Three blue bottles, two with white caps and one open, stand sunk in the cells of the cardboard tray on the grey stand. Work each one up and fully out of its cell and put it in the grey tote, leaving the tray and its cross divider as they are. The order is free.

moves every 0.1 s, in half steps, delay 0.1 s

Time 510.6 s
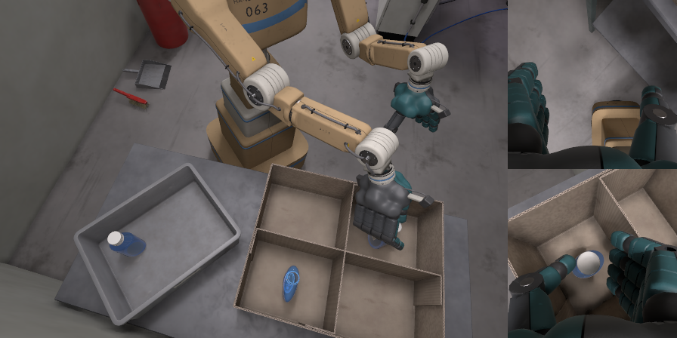C564 R591699300536582455427495432053t500459680i543538683m514538683r486538683l457538683e505654385 L623713384512597477413499450156t500597680i543407683m514407683r486407683l457407683e591689468

hold
R499496504t500503500i500497500m500497500r500497500l500497500
R499494504t500505500i500495500m500495500r500495500l500495500
hold
R497494505t500505500i500495500m500495500r500495500l500495500
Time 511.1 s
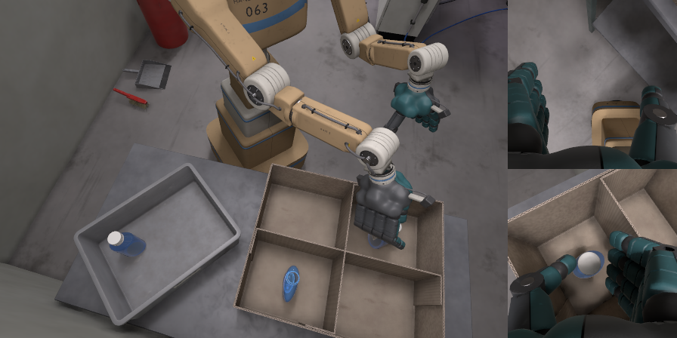C564 R592699300536582455427495432047t500462680i543534683m514534683r486534683l457534683e506654385 L624713384512597477413499450156t500597680i543407683m514407683r486407683l457407683e591689468

Rt500505500i500495500m500495500r500495500l500495500
Rt500505500
Rt500505500i500495500m500495500r500495500l500495500
Rt500505500i500496500m500496500r500496500l500496500
Rt500505500i500496500m500496500r500496500l500496500
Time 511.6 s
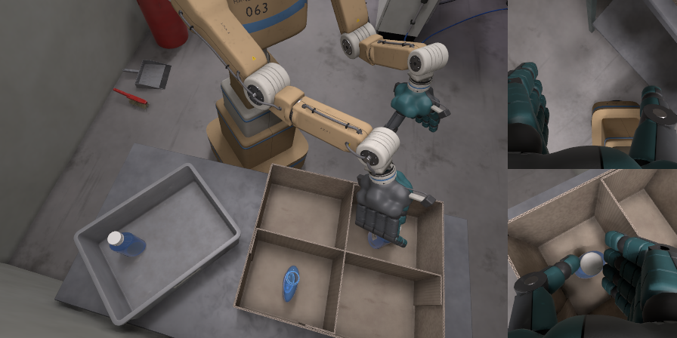C564 R592699300536582455427495432034t500467680i543528683m514528683r486528683l457528683e506654385 L623713384513597477413499450156t500597680i543407683m514407683r486407683l457407683e591689468

Rt500505500i500496500m500496500r500496500l500496500
Rt500501500i500496500m500496500r500501500l500496500
Rt500499500i500495500m500501500r500501500l500495500
Ri500495500m500501500l500495500
hold
Ri500495500l500495500
Ri500495500l500495500
hold
Ri500495500l500495500
Rt500504499i500499500m500499500r500499500l500499500
Rt500509497i500497499m500497499r500497499l500497499
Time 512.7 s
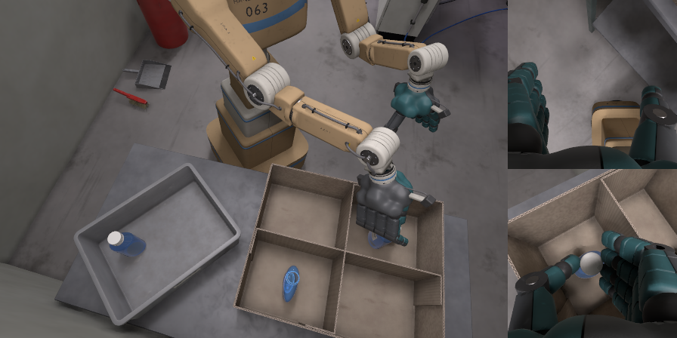C564 R592699300536582455427495432031t500467681i543524684m514524684r486524684l457524684e506654385 L623713384512597477413499450156t500597680i543407683m514407683r486407683l457407683e591689468

Rt500514495i500494498m500494498r500494498l500494498
Rt500515495
Ri500494498m500494498r500493498l500494498
Rm500493498
Rt500512497
hold
R492496503
